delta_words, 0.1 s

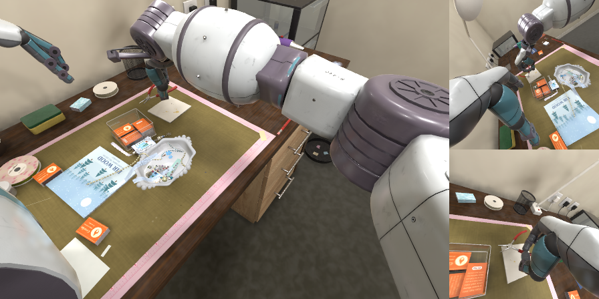R -184 412 589, 1 100 -1, -29 1 96, 0, tips 24 47 133, 27 68 136, 9 56 79. L -390 266 400, 0 100 0, -61 0 -79, 119, tips 21 14 152, 30 -130 154, 6 -130 154. Camera 475, 0 75 67, 100 0 0

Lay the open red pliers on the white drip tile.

R left 4 down 8 away 4 tipaway 0 open 1t501507497i502492495m500500500 L right 0 tipaway 0
